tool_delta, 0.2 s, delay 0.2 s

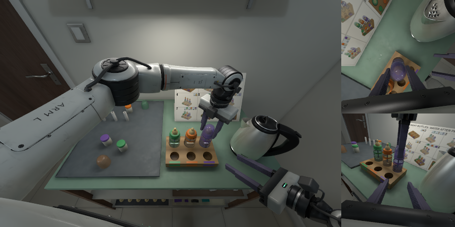R 261 467 195, -47 47 75, 85 1 53, 63. L 173 420 317, 1 100 0, 66 -1 -75, 51. Base. Head 12 44. Camera 557, 0 69 72, 100 0 0

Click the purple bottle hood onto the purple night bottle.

R500500500 L500499511501500500488 B500500500 E499500
